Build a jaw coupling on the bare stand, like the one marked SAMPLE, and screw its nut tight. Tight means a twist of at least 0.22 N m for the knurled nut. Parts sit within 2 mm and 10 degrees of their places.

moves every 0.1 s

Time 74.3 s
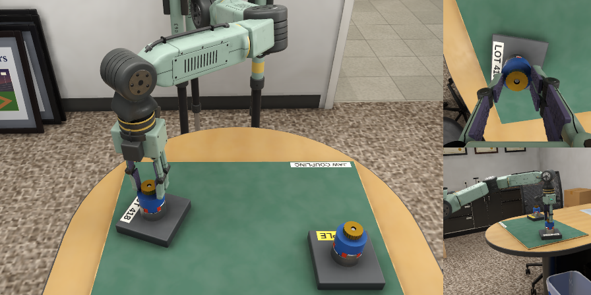C540 R463640393500600500599500489042e524588460

R499499501500443500500
R499500500500441500500e499493502
R500500500500441500500
R500500500500442500500e499492502
R500500500500442500500
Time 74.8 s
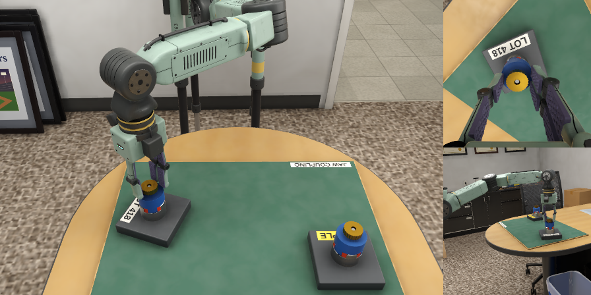C540 R463640393500600500559500581042e523585460

R500500500500442500500e498491502
R500500500500441500500
R500500500500445500500
R500500500500465500500e499494501
hold
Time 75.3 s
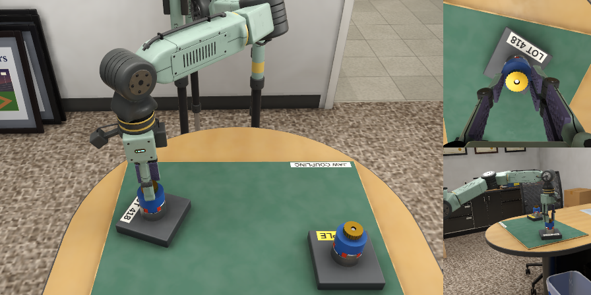C540 R463640393500600500480500598042e523581461

hold
R500500500500500500481
hold
hold
hold
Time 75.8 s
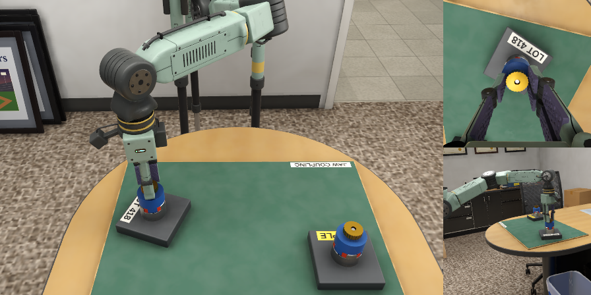C540 R463640393500600500480500598033e522581461

R500500500
hold
hold
hold
R500500500500522500500
R500500501500544500500
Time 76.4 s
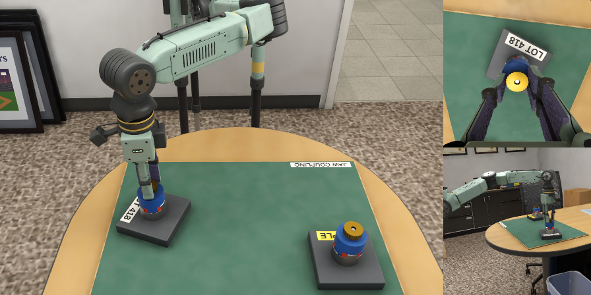C540 R463640393500600500499500600033e522582461

R500500500500556500500e502507499
R500500500500556500500
R500500500500556500500e502505500
R500500500500556500500
R501500500500556500500
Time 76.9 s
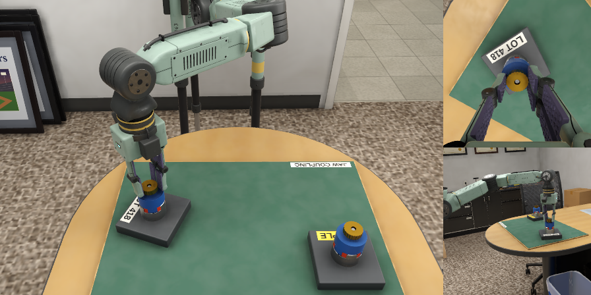C540 R463640393500600500584500554033e523585460

R501500500500556500500e502506499
R500500500500555500500
R500500499500556500500e500505499
R500500499500555500500
R500500499500555500500e500504499
